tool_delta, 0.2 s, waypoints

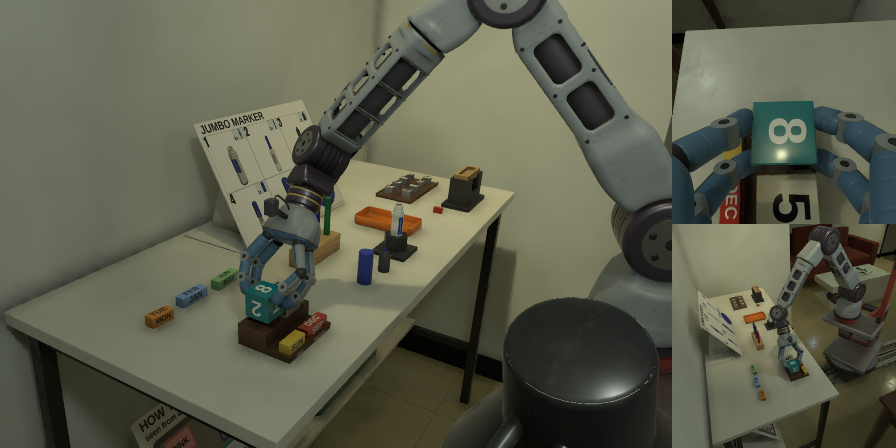R -86 454 819, -30 80 -53, -86 2 51, 40, tips 18 -28 146, 18 28 146, -18 28 146, -18 -28 146. Base. Camera 536, 2 37 93, 100 -5 0

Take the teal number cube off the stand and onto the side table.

R512499500501496510485t500510498i500484496m500484496r500516496 B500500500
